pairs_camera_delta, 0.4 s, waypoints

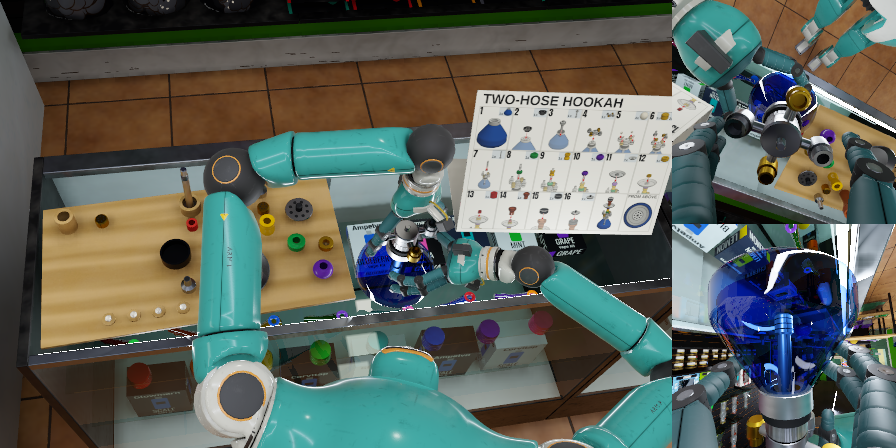R 131 62 1282, -89 -5 45, -31 80 -51, 92, tips 0 -53 146, 12 63 147, -12 49 147. L 123 13 1206, -7 53 85, -84 43 -34, 126, tips 0 74 146, 12 -73 147, -12 -73 147. Base. Camera 1190, 7 -53 -84

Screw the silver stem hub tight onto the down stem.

R: position x=-1 y=+5 z=+6 rotation rx=-0.5 ry=+0.3 rz=-0.5 grip=-15 thumb thumb_x=+0 thumb_y=+19 thumb_z=+0 index index_x=+0 index_y=-14 index_z=+2 middle middle_x=+0 middle_y=-14 middle_z=+0 | L: position x=+1 y=+0 z=+0 rotation rx=+3.3 ry=-25.8 rz=-41.3 thumb thumb_x=+0 thumb_y=+1 thumb_z=+0 index index_x=+0 index_y=-1 index_z=+0 middle middle_x=+0 middle_y=+0 middle_z=+0 | base forward=+0 left=+0 turn_left=+0.0
